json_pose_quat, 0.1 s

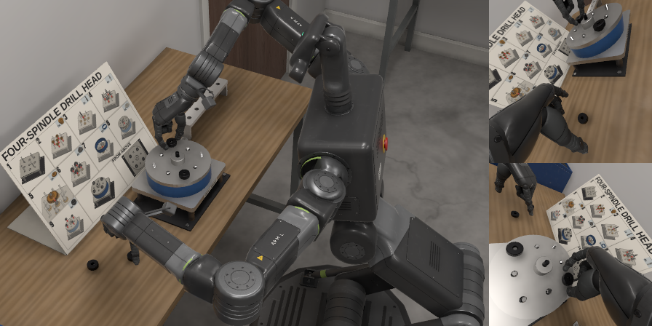R 473 15 132, 0 0 -100, 87 50 0, 13, tips 1 27 125, 29 65 125, 7 45 69, -10 42 62, -22 41 56. L 484 313 68, 0 0 -100, -53 85 0, 72, tips 15 12 123, 15 -106 124, 6 -44 74, -10 -40 66, -21 -39 60. Camera -45 1357 1391, 17 -71 -68, -97 -23 0
{"right": {"position": [0.473, 0.015, 0.132], "rotation": [0.003, -0.500, -0.866, -0.001], "gripper": 0.013, "thumb": [0.001, 0.027, 0.125], "index": [0.029, 0.065, 0.125], "middle": [0.007, 0.045, 0.069], "ring": [-0.010, 0.042, 0.062], "little": [-0.022, 0.041, 0.056]}, "left": {"position": [0.484, 0.313, 0.068], "rotation": [0.002, 0.277, -0.961, 0.001], "gripper": 0.072, "thumb": [0.015, 0.012, 0.123], "index": [0.015, -0.106, 0.124], "middle": [0.006, -0.044, 0.074], "ring": [-0.010, -0.040, 0.066], "little": [-0.021, -0.039, 0.060]}}

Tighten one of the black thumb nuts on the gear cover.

{"right": {"gripper": 0.001, "thumb": [0.002, 0.037, 0.124], "index": [0.029, 0.056, 0.124], "middle": [0.007, 0.045, 0.068]}}
